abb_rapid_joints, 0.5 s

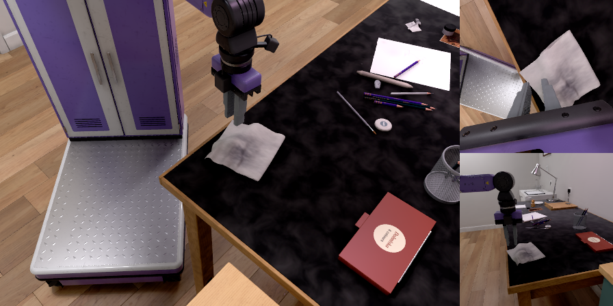R joints 30 -69 -81 114 -67 -91 88, 284 430 810, 0 0 -100, 81 59 0, 22. Torso joints 407. Camera 920 382 1436, -64 4 -77, 5 100 1
MoveAbsJ [30.2,-68.7,-80.9,114.0,-67.1,-90.7,88.2], vmax, fine, tool0;
g_MoveTo 22.3;
Set_torso [406.8];

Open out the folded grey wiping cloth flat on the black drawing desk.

MoveAbsJ [29.3,-69.2,-80.1,112.2,-67.3,-89.2,96.1], vmax, fine, tool0;
g_MoveTo 27.3;
Set_torso [407.7];
